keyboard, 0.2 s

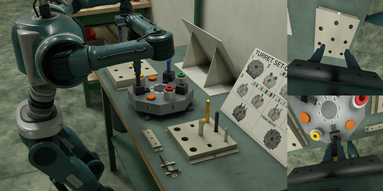R -51 610 1362, 0 100 0, 31 0 -95, 13. L -101 586 1692, 0 100 0, -95 0 -33, 61. Base. Camera 798, -2 47 88, 100 4 0

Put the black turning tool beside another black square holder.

R> f3 s2 x13
